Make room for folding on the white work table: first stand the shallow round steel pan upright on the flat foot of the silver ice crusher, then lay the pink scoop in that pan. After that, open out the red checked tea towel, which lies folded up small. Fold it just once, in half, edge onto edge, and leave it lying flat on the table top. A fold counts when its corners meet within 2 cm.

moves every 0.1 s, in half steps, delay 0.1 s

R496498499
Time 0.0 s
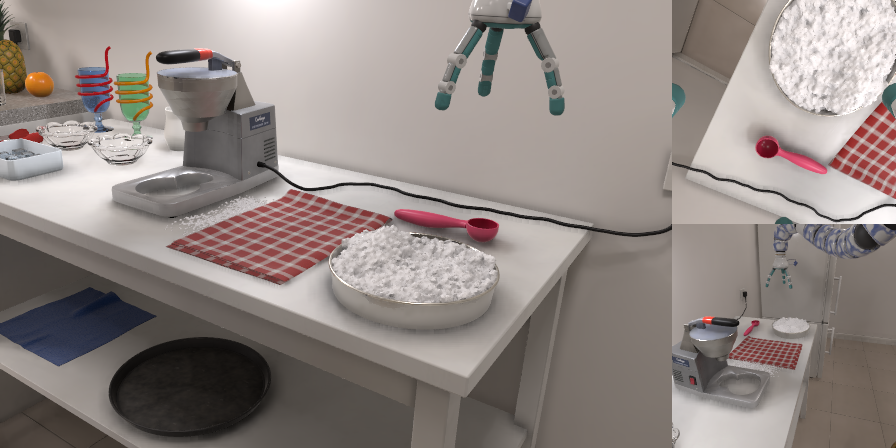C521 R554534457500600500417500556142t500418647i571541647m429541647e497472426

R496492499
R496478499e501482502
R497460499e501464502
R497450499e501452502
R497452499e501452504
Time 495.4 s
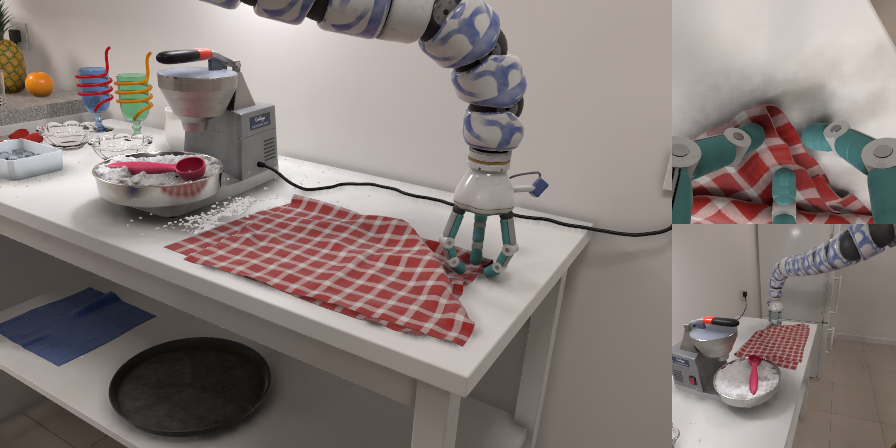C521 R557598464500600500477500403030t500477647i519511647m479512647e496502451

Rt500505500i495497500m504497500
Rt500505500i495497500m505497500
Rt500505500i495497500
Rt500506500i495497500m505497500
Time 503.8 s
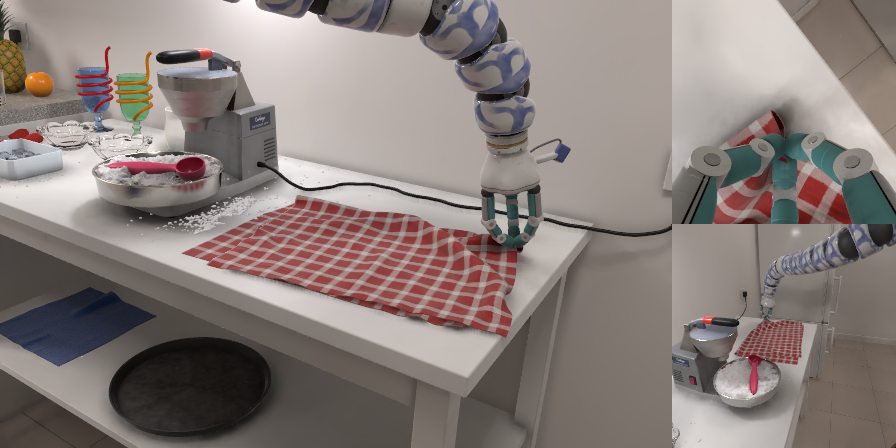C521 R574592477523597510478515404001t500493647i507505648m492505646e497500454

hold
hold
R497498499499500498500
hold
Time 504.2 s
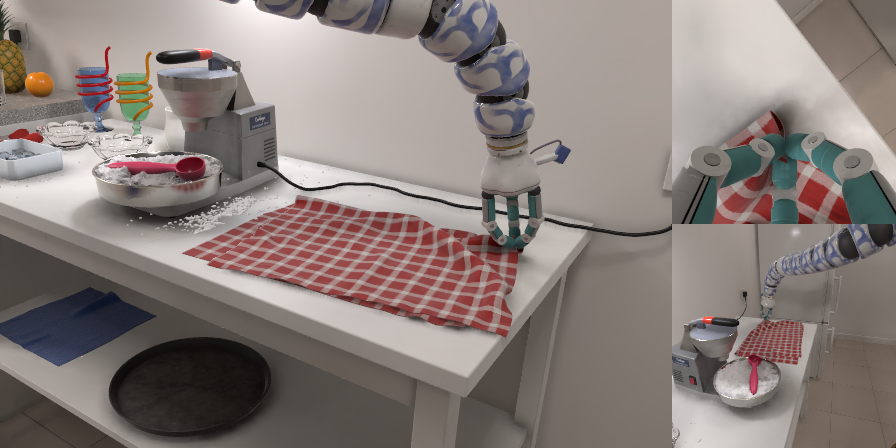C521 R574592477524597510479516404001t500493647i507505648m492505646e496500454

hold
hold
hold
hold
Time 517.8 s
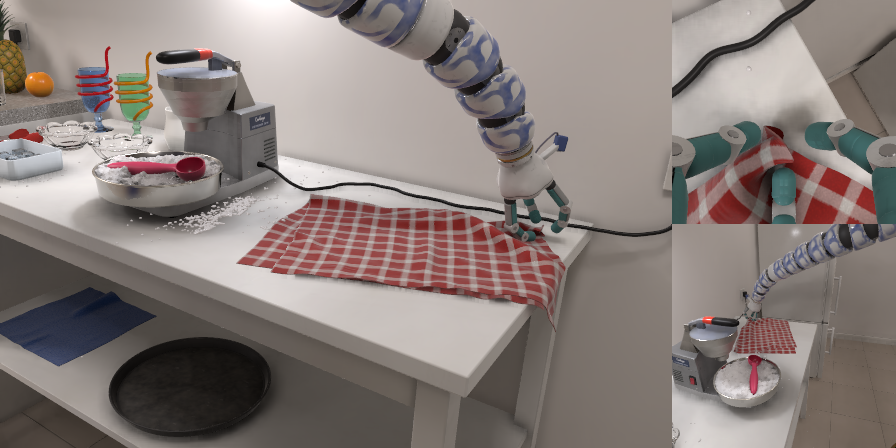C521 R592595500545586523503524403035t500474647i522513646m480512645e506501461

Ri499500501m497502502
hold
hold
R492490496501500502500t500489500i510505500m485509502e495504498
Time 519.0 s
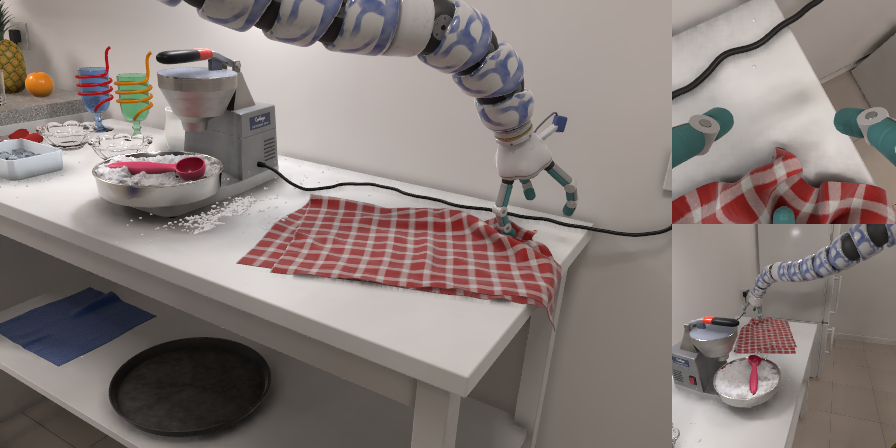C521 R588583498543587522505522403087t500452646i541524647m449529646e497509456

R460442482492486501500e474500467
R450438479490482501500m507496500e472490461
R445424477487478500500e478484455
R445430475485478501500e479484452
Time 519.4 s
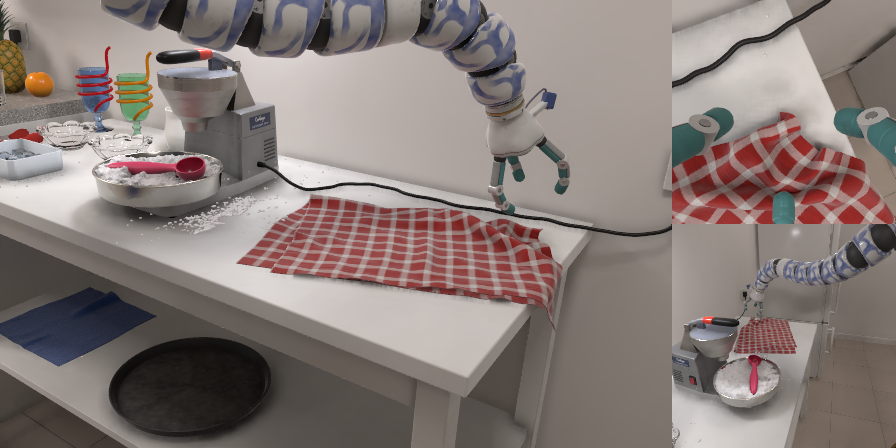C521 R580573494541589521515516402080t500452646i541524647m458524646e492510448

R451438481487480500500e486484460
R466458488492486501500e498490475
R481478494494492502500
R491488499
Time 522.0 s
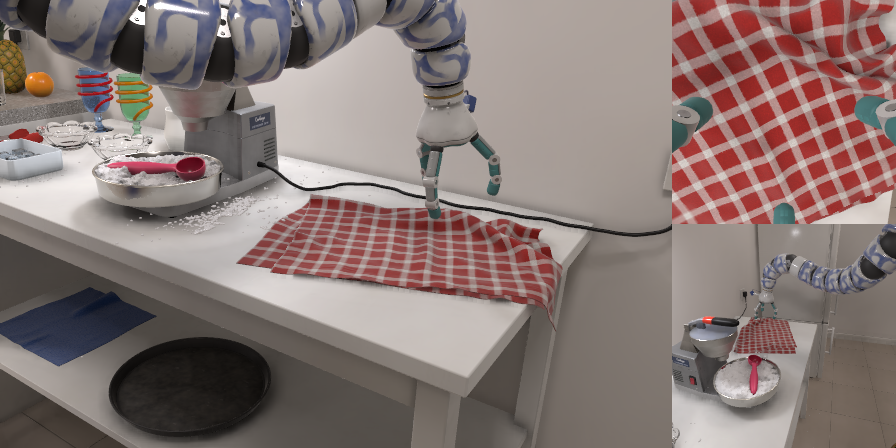C521 R545579484515598509549500413110t500437646i555531647m446532646e484515435

R422574476482478527500
R439572483486484522500
R457560487491490516500
R474550492494494508500
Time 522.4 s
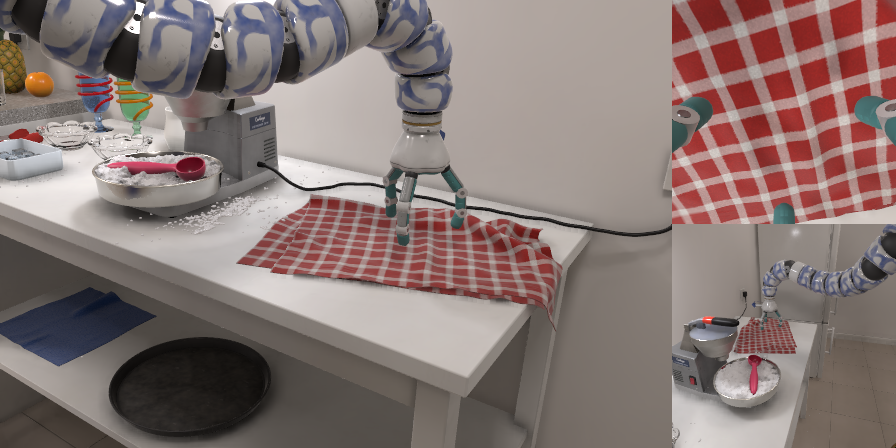C521 R534591481502600502558500419110t500437646i555531647m446532646e482519437

R485542494
R492538496
R496526499
hold
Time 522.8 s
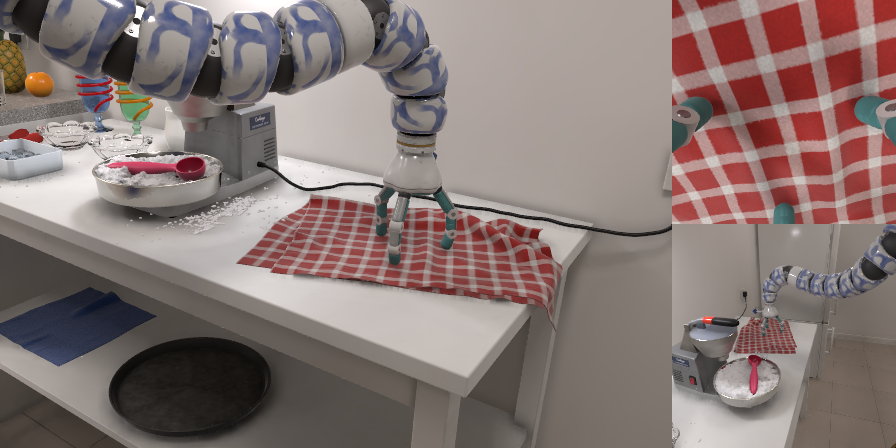C521 R533598480500600500559500419110t500437646i554531647m446532646e481522439

hold
hold
R481500494500504500500
R464498487501510502500m500500501
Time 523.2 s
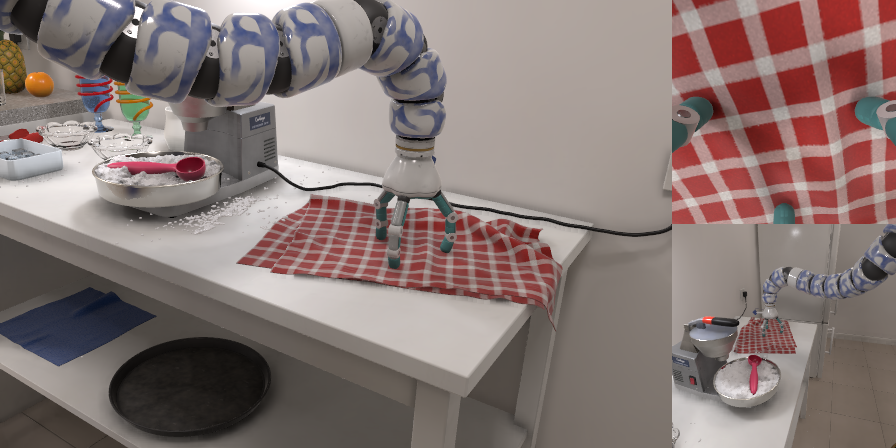C521 R532598480500600500559500419111t500437646i555532647m446532646e481522438

R444498479501514502500
R435498476501516502500i499500500m500499501
R431500477501518502500i498500500e470518443
R428502474501518502500i499500500e475508441
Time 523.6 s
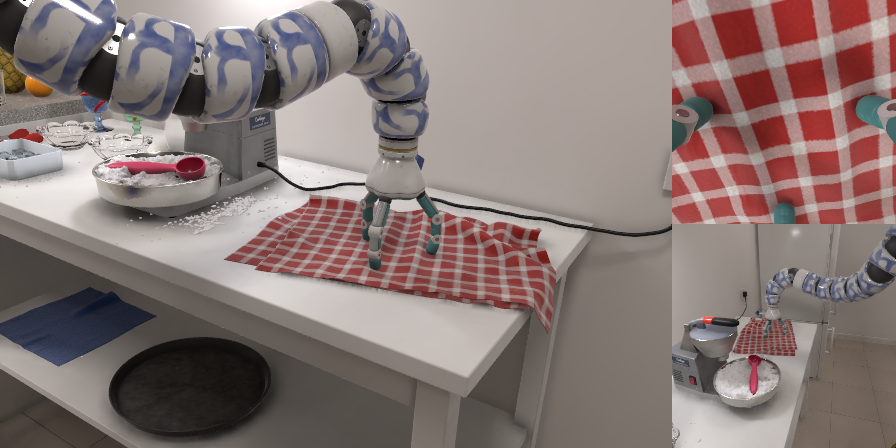C521 R522598477500600500551500414110t500437646i555532647m447532647e476526430

R428500476501518502500m499499500e477500440
R428500476500518500500e478498442
R428500476501518502500m498499500e478496442
R427500479501518502500e480492441
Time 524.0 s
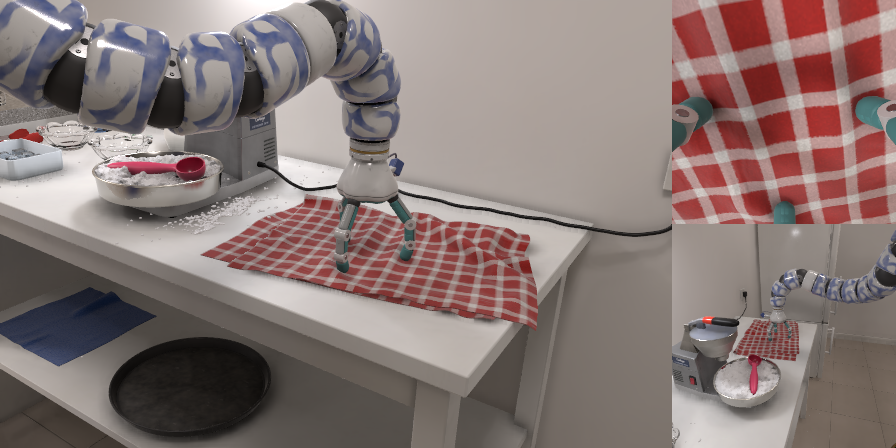C521 R512598473500600500543500410110t500437646i555532647m447531647e472526421

R428500476501518502500e482488443
R428500474501518502500e484486446
R433498479501516502500m498500499e481490452
R443500482501514502500
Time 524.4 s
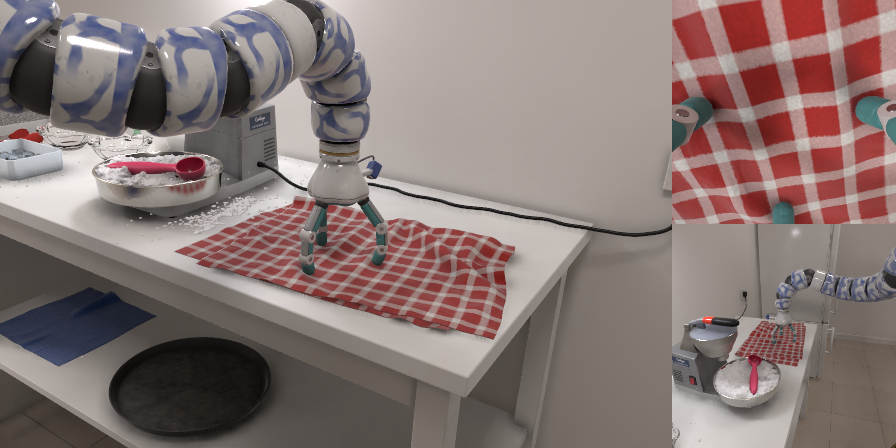C521 R500598469500600500533500406110t500437646i555532647m445531647e469524412

R459500487501510502500m498501499
hold
Rm499501500
hold
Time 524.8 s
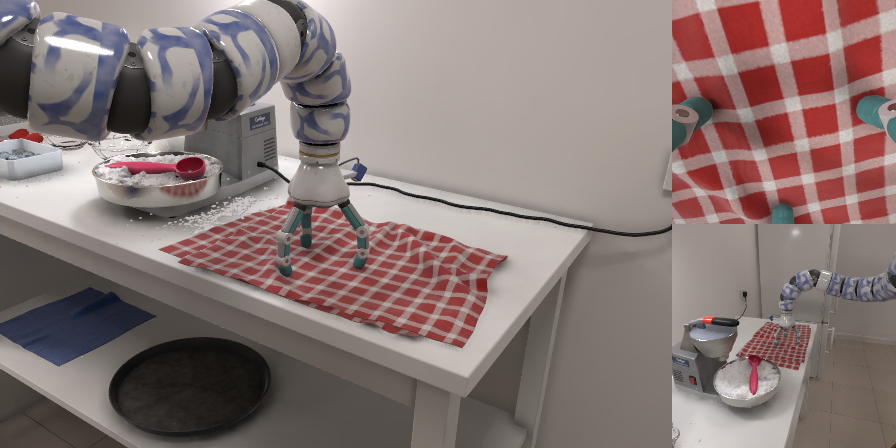C521 R497598468500600500530500405111t500437646i556532646m445531646e467524409

Ri498500500
Ri498499500
R498492501m501500500
R497472499
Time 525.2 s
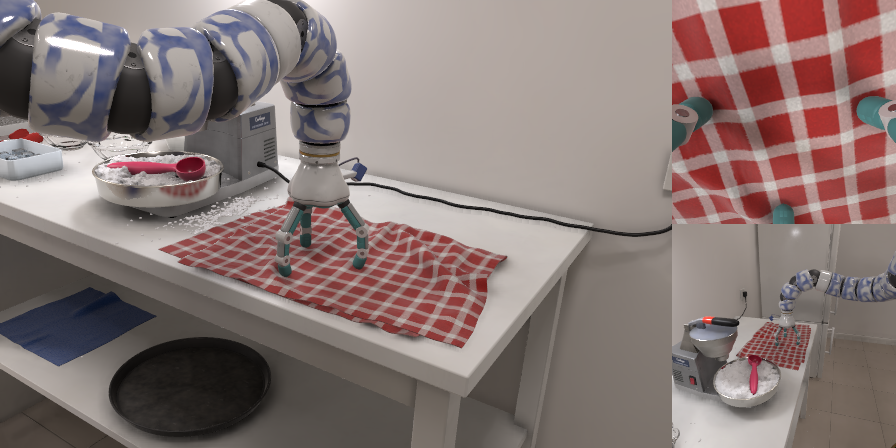C521 R497598468500600500530500405111t500437646i555532646m445532646e467524409

R506450498502502499500
R521430495501504497500
R545422491501506497500
R575426485502508495500e542450494
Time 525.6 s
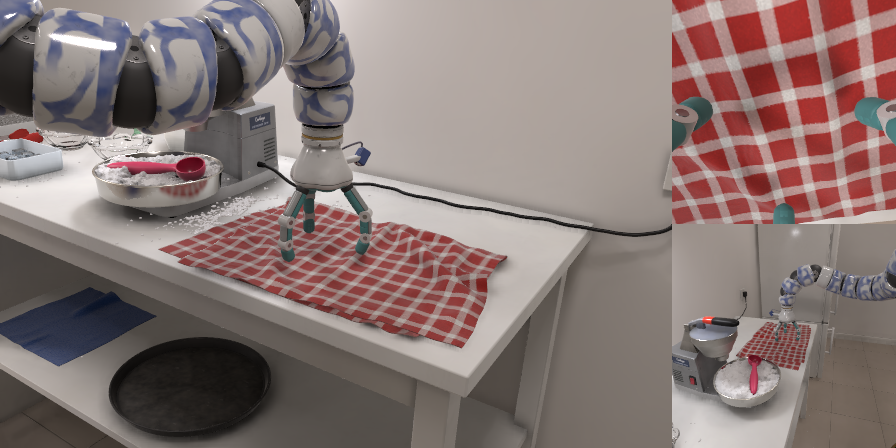C521 R500588467501600501529501404110t500437646i554531646m445532646e470520408

R597434479502512493500i501500500
R611442478504514492500
R617450477503514490500
R615462473505514490500
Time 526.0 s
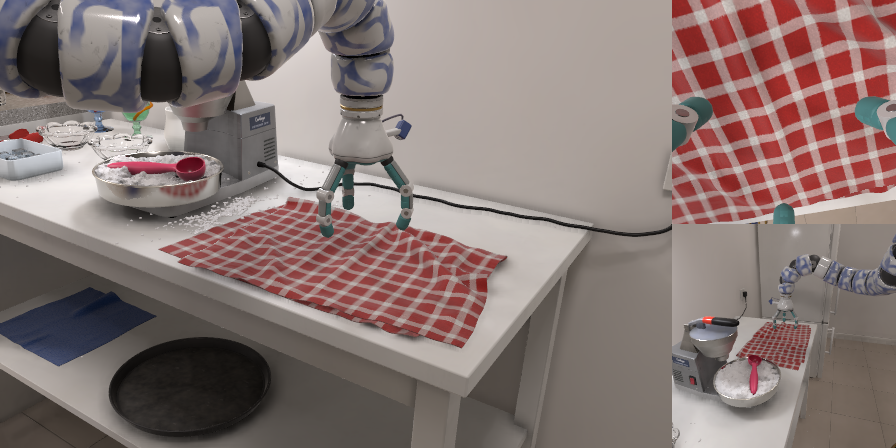C521 R517579464504600503522502402110t500437646i555531646m445532646e478512408

R614472473504514488500
R609482473504514488500
R598490477504512488500
R579496479503510490500e521504512
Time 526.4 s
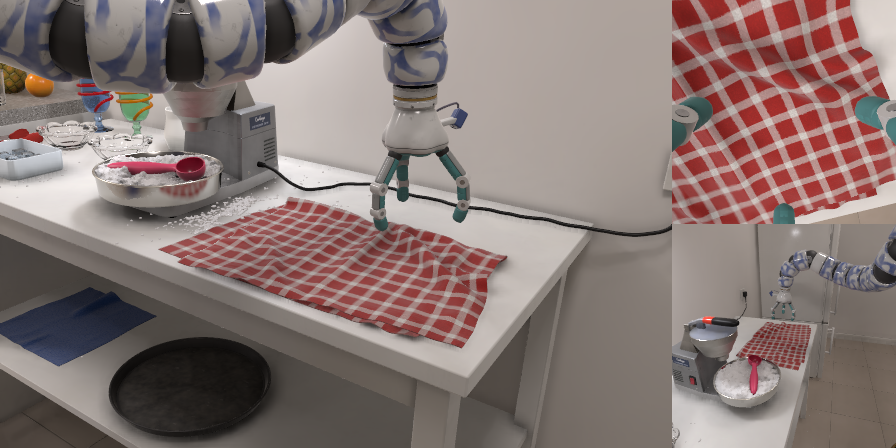C521 R536575460509599505514503401110t500437646i555531646m445532646e483509410

R556498485501506491500
R533498491
R513498495
hold
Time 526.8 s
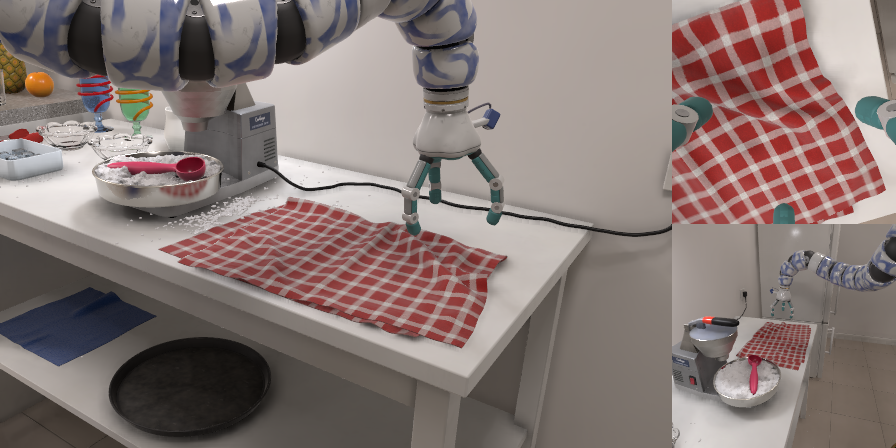C521 R544575458512599505512504401110t500437646i555531646m445532646e485510411

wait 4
R497498499
hold
hold
R498496501
R498484501e500486500
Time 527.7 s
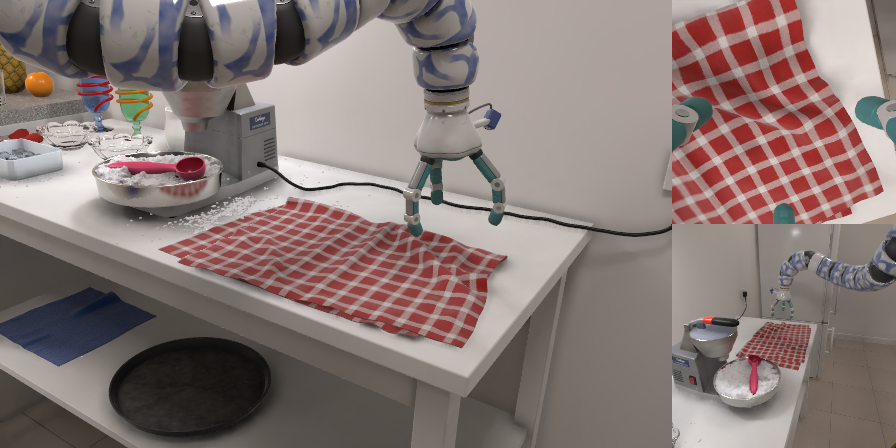C521 R544575458513599505512503401110t500437646i555531646m445532646e485510411

R498466501e500468500
R497446499e500448500
R497438499e502440499
R496436499e502440499
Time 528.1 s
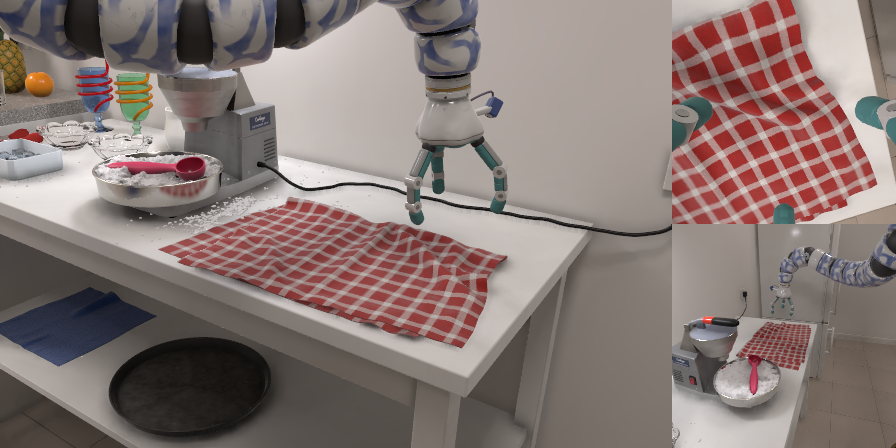C521 R544569458513599505512504401110t500437646i555531646m445532646e485503411

R497446499e500448500
R497464499e499466498
Re501484502
hold
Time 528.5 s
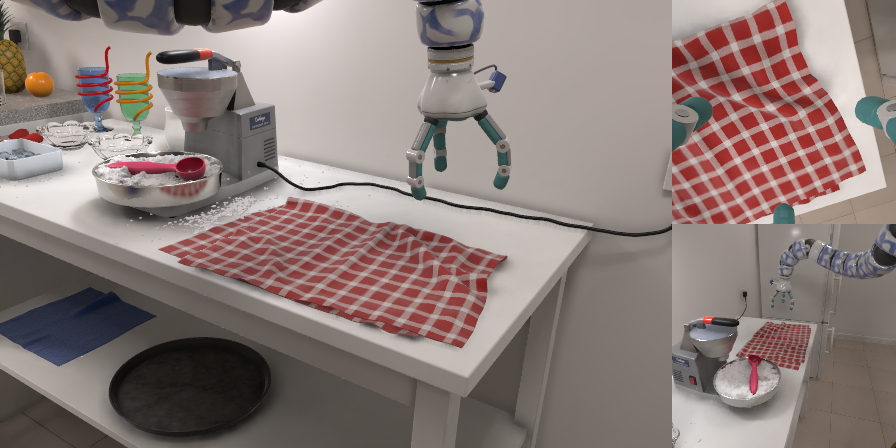C521 R544562458513599505512503401110t500437646i555531646m445532646e485497411

hold
hold
R483504512500494500500
R467514526499486503500
R446526546497474503500
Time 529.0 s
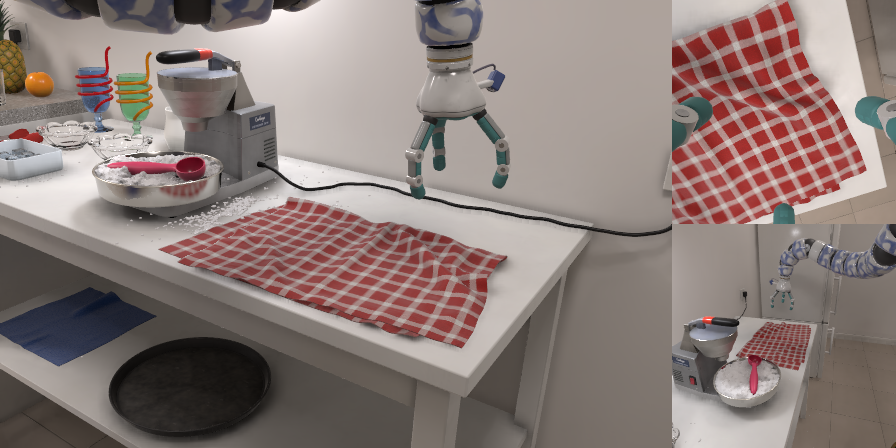C521 R541564461512599505516503401110t500437646i555531646m445532646e484497412

R432536560497466503500
R420542570495460504500
R414546574496456506500
R410548578496454506500
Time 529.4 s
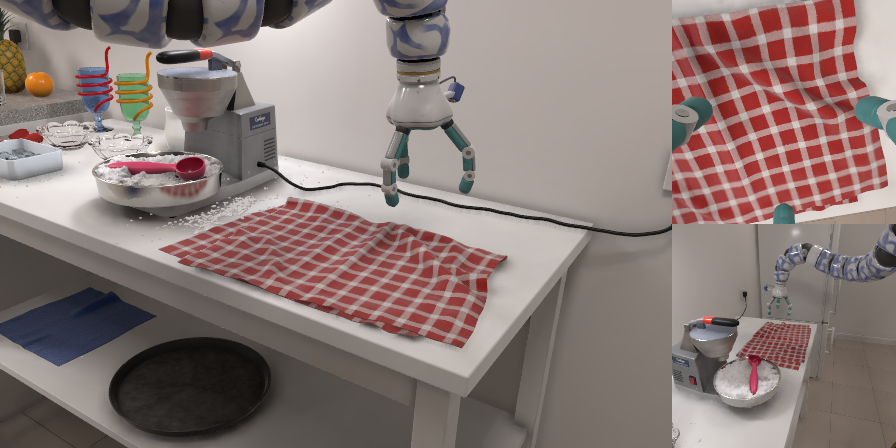C521 R530570470509599505535501406110t500437646i555531646m445532646e480503418

R409550578496454506500e467530552
R407552579496454506500
R409550578494454506500
R409548578496454506500
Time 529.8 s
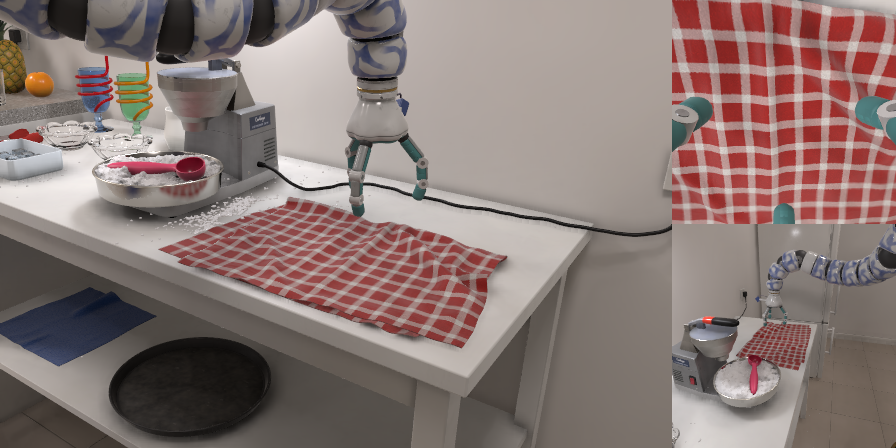C521 R514580485504600503560500420110t500437646i555531646m445532646e474508426

R411546579495454504500
R414546576495458504500
R420544570495460504500
R437540556497468503500
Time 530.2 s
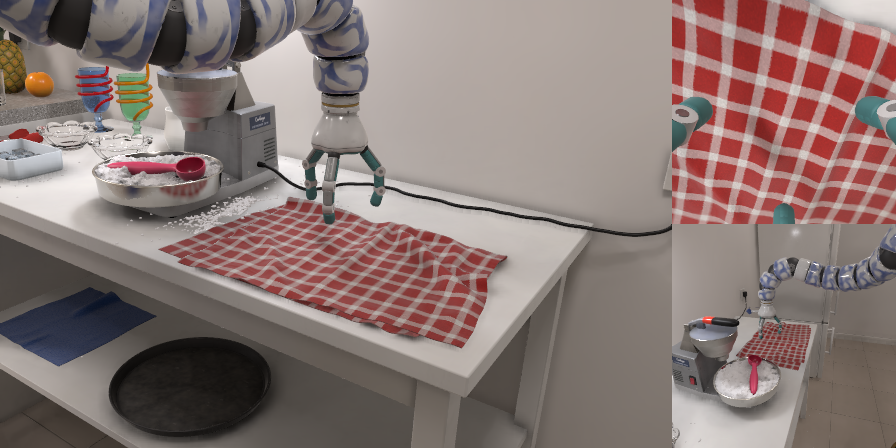C521 R500587497501600501578500437110t500437646i555531646m445532646e468513438

R452538540499476503500
R468536524499486503500
R481536513
R491534505500496500500
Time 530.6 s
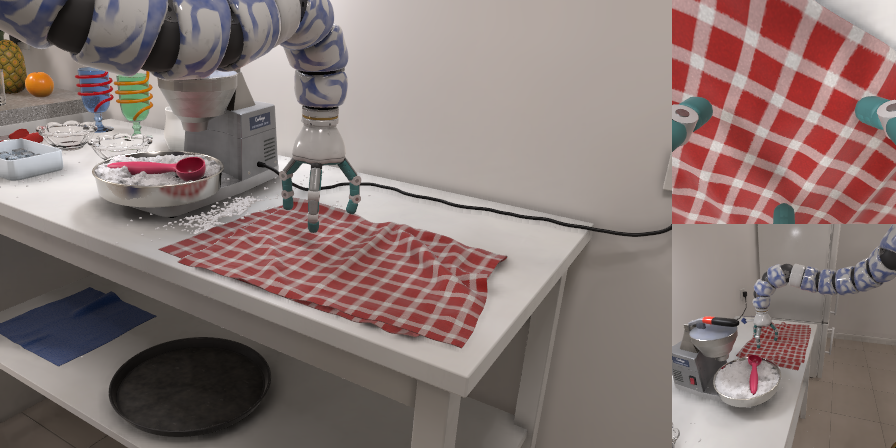C521 R496593501499600500583500444110t500437646i555531646m445532646e464516443

R494532502
R497524499
hold
hold
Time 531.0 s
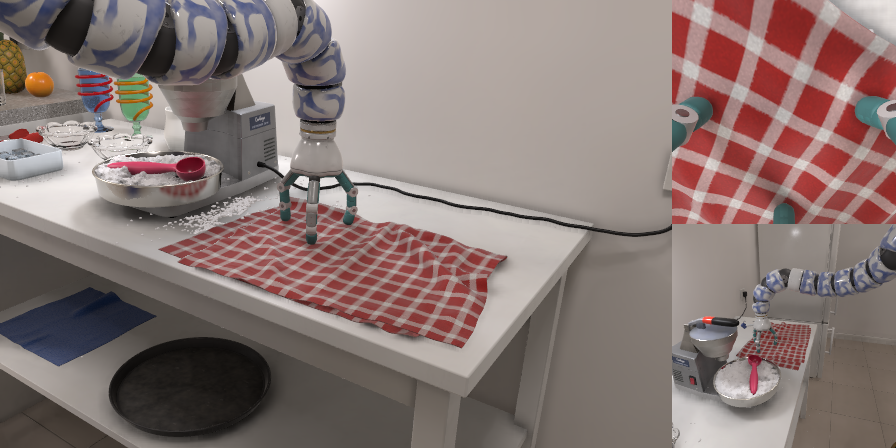C521 R495598501499600500583501445110t500437646i555531646m445532646e463518444

hold
R503498509500502500500i500501500
R511498519500504500500
R517498530
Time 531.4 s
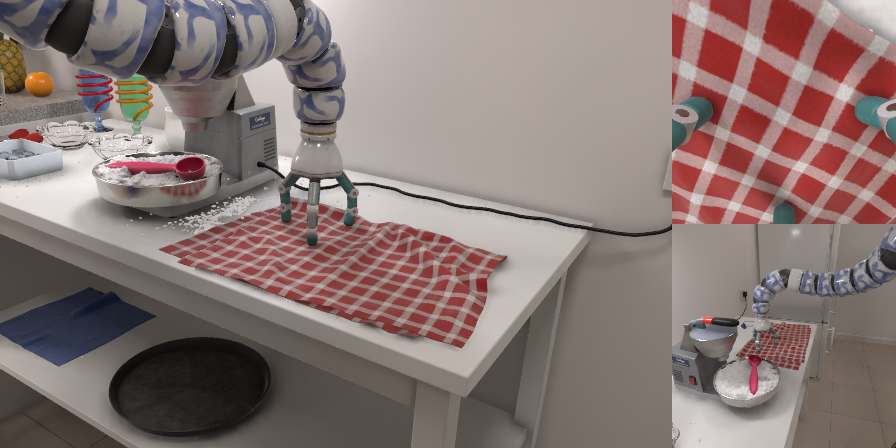C521 R497598503499600500582501443110t500437646i554532646m445532646e463518446

R517498532500504500500
R517498532
R516498528499504498500
R510498522
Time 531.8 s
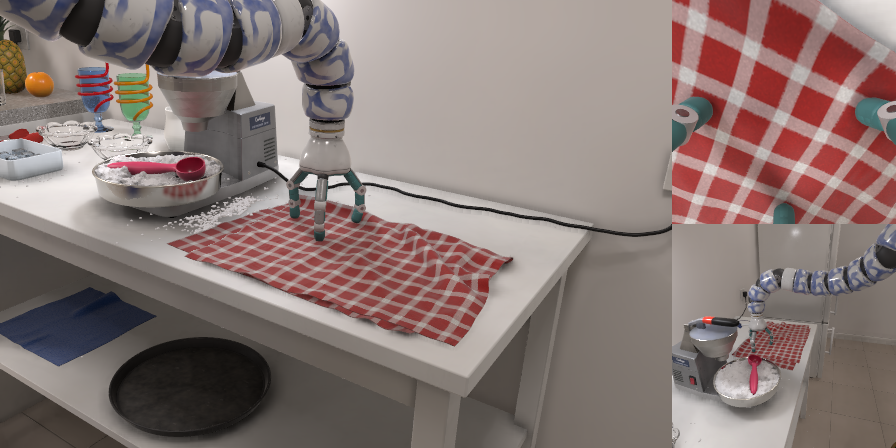C521 R500598507499600500581501442110t500437646i554532646m445532646e464516453

Ri501500501
hold
hold
Ri501499500
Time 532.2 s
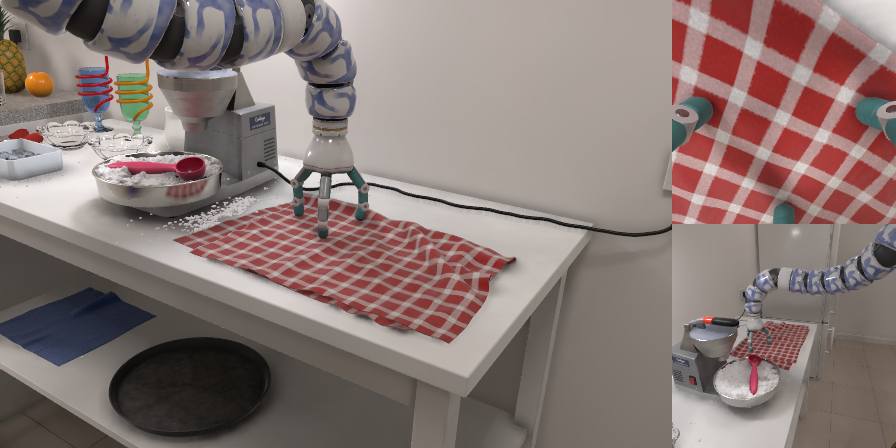C521 R500598509500600500581500441111t500437646i554532647m445532646e463516455

hold
hold
hold
R496500499
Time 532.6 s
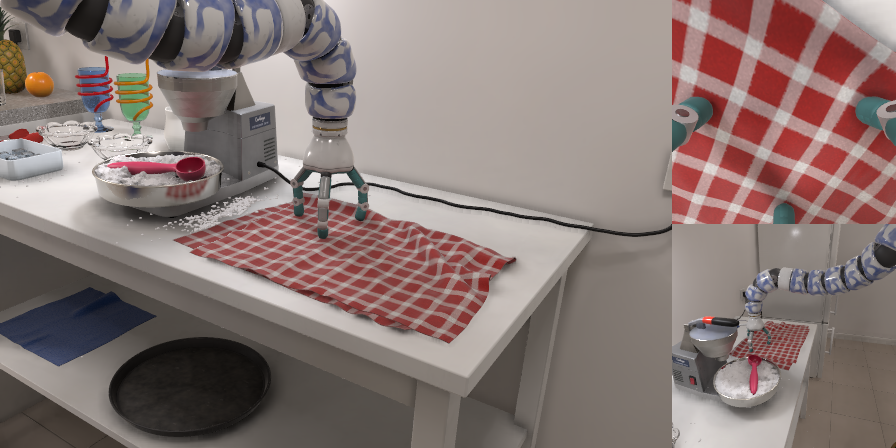C521 R500598509500600500581500441111t500437646i555532647m445532646e463516455

hold
Ri500498499
hold
Ri500498500m500500501
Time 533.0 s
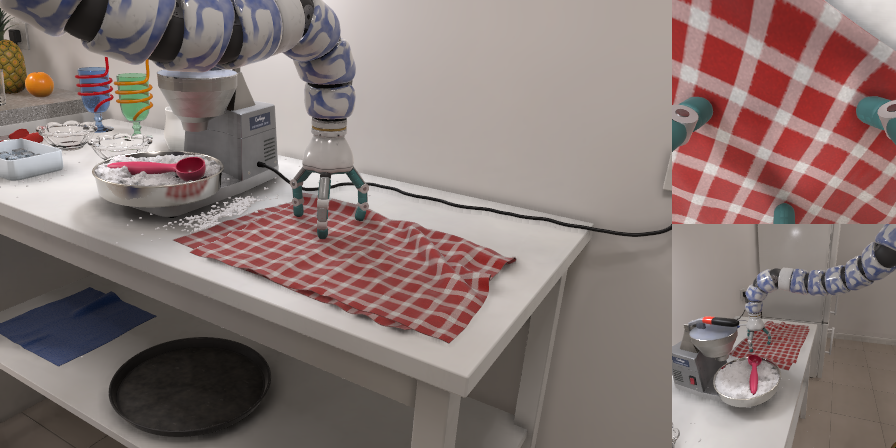C521 R500598509500600500581500441110t500437646i555531646m445532646e463516455

R498498501
hold
Rm500499500
R495490498500496500500
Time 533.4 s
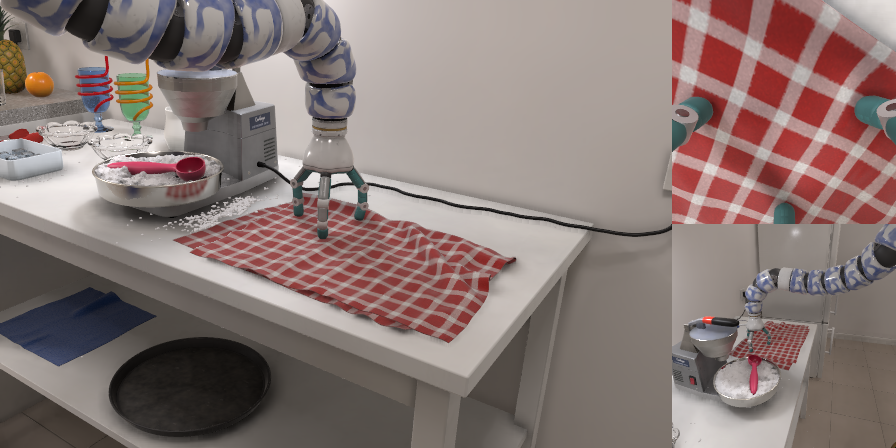C521 R500598509500600500581500442110t500437646i555531646m445532647e463516455

R490476495500490500500
R487464492500486500500i500501500
R487458492502484499500e510482475
R489466491501486502500e510484480
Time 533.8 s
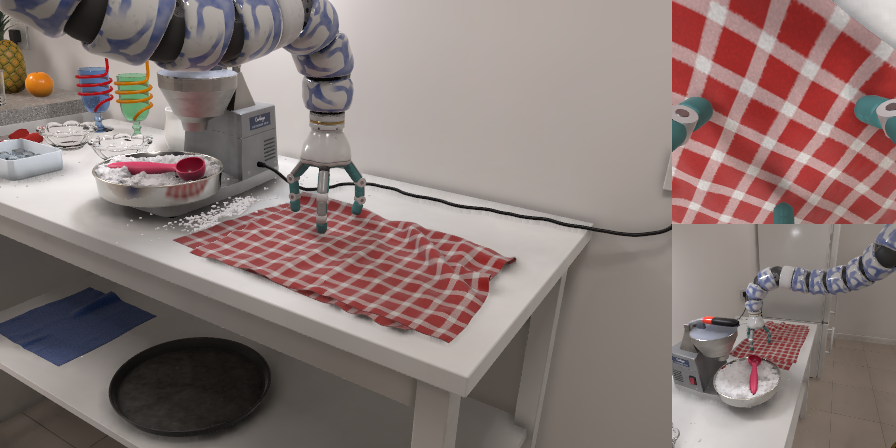C521 R499594508500600500585500447110t500437646i555531647m445531647e464515452

R492478494e508488487
Re504496499
hold
R496498501500500500500
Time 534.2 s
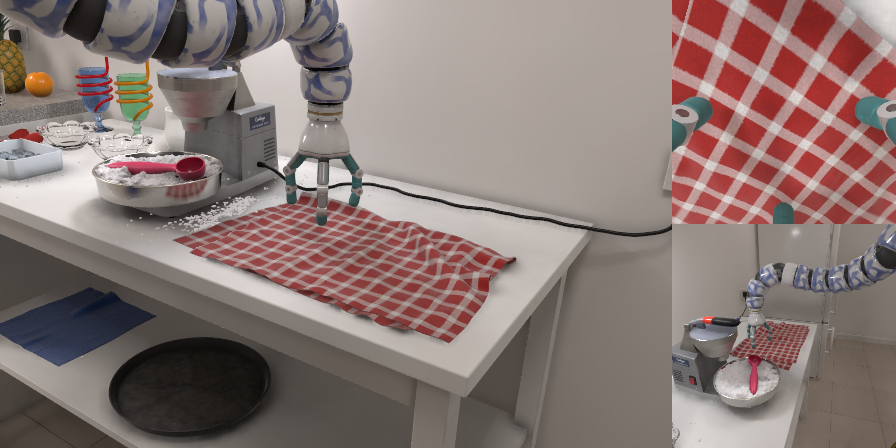C521 R498591507499600500587501450110t500437646i555531647m445531647e465513450

hold
R496498499t500505500i496498500m504498500
R489494493500494500500t500512500i489494500m511494500
R480490486500486500500
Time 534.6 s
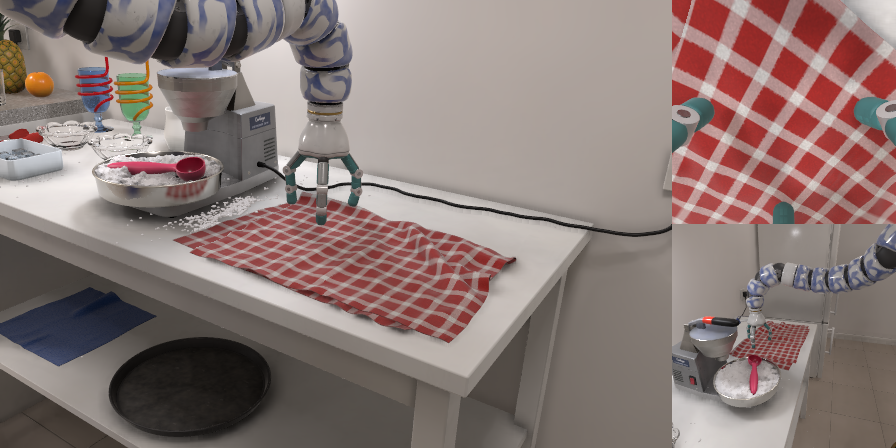C521 R498591507500600500587501451100t500443647i550529647m450529647e465513450

R469484477500474500500t500507500i489494500m510494500
R460482469500466500500t500504500i489494500m510494500
R454480465500462500500t500504500i490494500m511494500
R450478466500460500500t500505500i490494500m511494500e499490448
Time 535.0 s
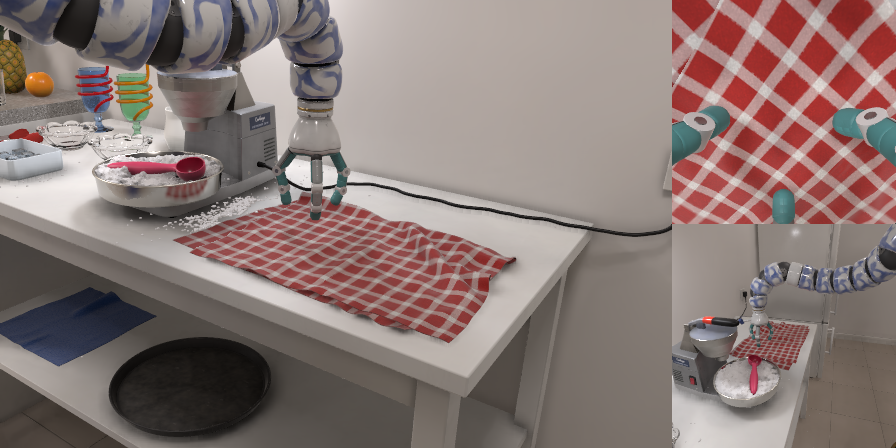C521 R492588503500600500594500466075t500451646i537522647m462521647e464514443

R450476465500458500500t500511500i490494500m511494500e504478446
R450476465500456500500t500512500i491495500m509495500e509466446
R449478463499456503500t500512500i496497500m505497500
R449476463499458503500t500505500i499499500m501499500
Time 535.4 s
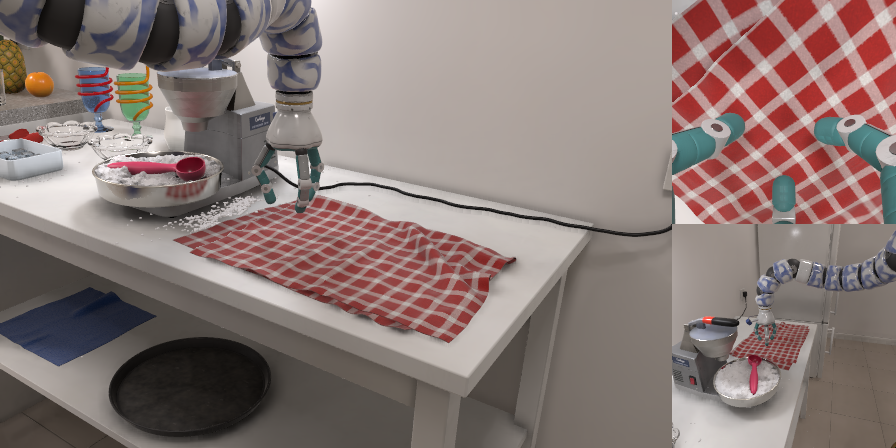C521 R484585497501600500599499489050t500464647i527516647m473515647e464510434

R447478463499458503500t500507498i489493496m512493496
R445482464501458502500t500503500i498499500m501499500
R447486463499458503500t500507498i492496497m508496497
R450488465500458500500t500516495i483491492m517491492
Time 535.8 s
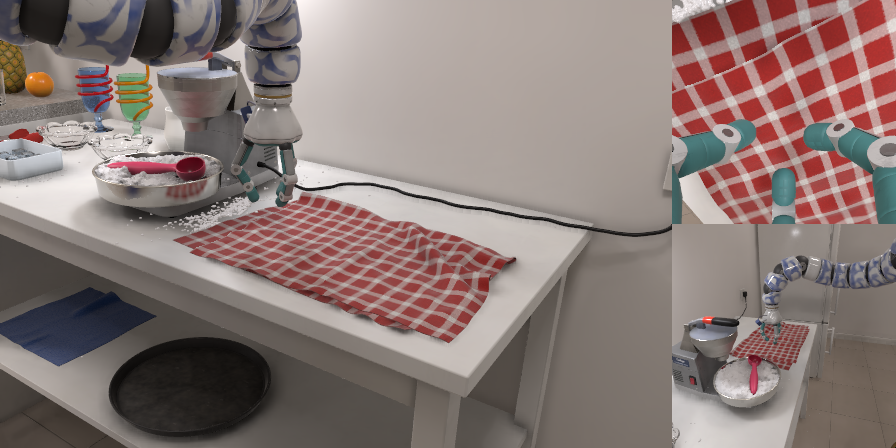C521 R476582491500600500599500513037t500470646i522512645m479512645e463509426

R450494465498460501500t500501501i503502501m496502501
R450500466498460501500i509505504
R448504467499460503500e490494465
R448508465499462503500t500497501
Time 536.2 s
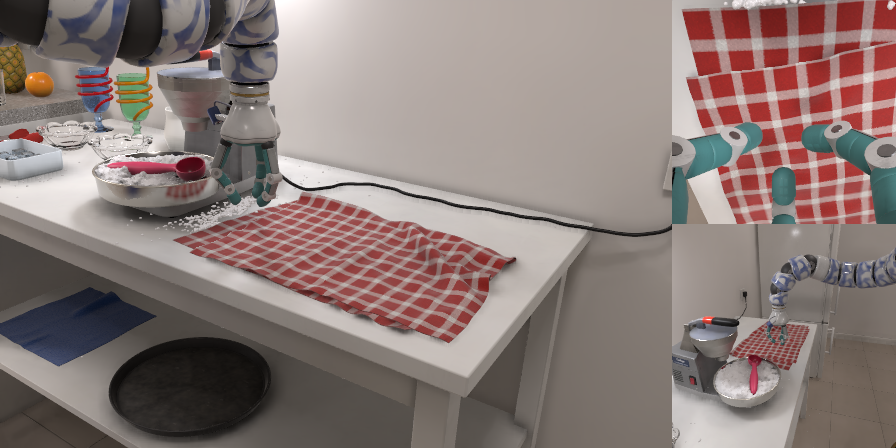C521 R468582486500600500594500535039t500472646i523513646m477513646e461508420

R448508465501462502500e483504464
R448508467501460502500e475518464
R449508469501460502500e474520467
R450510466500460500500e478510467
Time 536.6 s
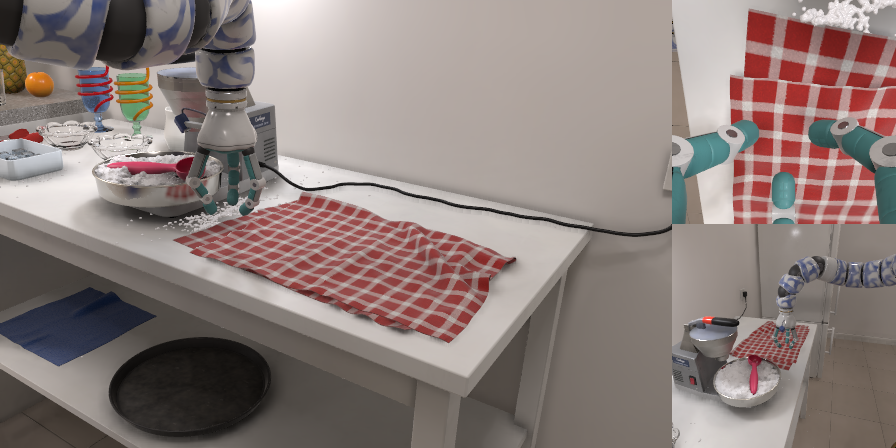C521 R459583480500600500582500557042t500471647i525514647m475514646e457509415

R448510467500462500500
R446508466500462500500
R448508467501462502500e481504469
R453508470499462503500e479506471
